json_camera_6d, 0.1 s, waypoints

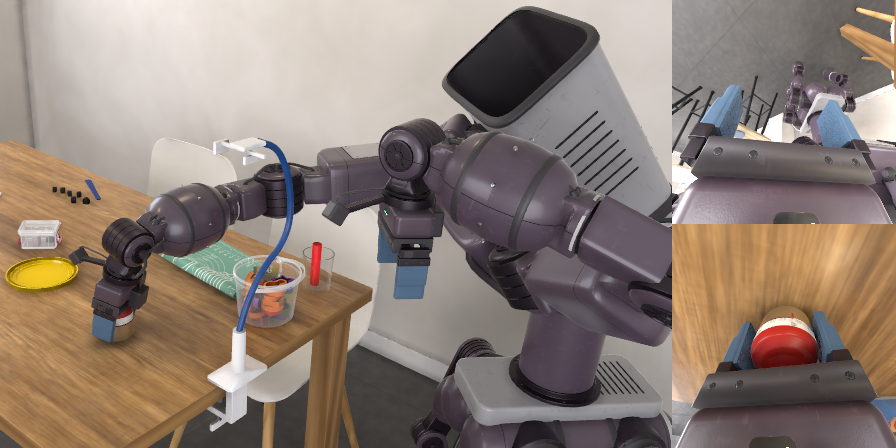R -410 181 1298, -28 86 43, 24 -37 90, 65. L 87 64 960, -6 92 40, -15 -40 90, 94. Camera 741, 8 -91 -40
{"right": {"position": [-0.410, 0.181, 1.298], "rotation": [-0.930, -0.355, 0.096, 0.236, -0.375, 0.897], "gripper": 0.065}, "left": {"position": [0.087, 0.064, 0.960], "rotation": [-0.987, 0.001, -0.163, -0.150, -0.401, 0.904], "gripper": 0.094}}

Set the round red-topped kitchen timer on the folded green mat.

{"right": {"position": [-0.410, 0.180, 1.298], "rotation": [-0.928, -0.358, 0.104, 0.244, -0.373, 0.895], "gripper": 0.051}, "left": {"position": [0.087, 0.064, 0.960], "rotation": [-0.987, 0.010, -0.161, -0.151, -0.401, 0.903], "gripper": 0.094}}
